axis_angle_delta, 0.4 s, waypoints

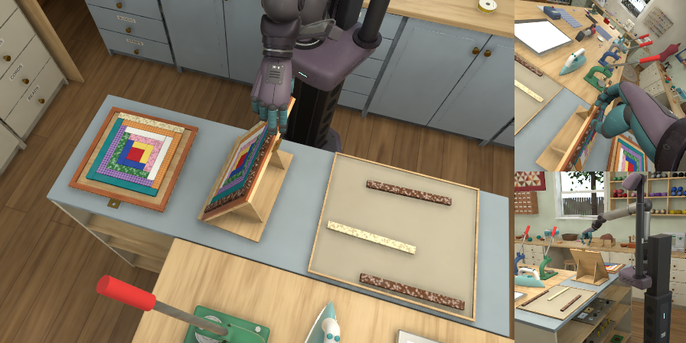R 445 240 1222, 3 11 -99, 84 54 8, 28, tips 15 25 124, 24 68 125, 6 68 125, -10 40 66, -21 39 59. Base. Camera 819 525 1894, -33 -31 -89, -70 72 1

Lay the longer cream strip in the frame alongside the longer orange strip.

position: -3.0 13.3 -9.1; rotation: -0.64 0.30 -0.70 3.9; gripper: 2.8; thumb: 0.0 0.0 0.0; index: 0.0 0.0 0.0; middle: 0.0 0.0 0.0; ring: 0.0 0.0 0.0; little: 0.1 0.0 0.0
base: 0.0 0.0 0.0
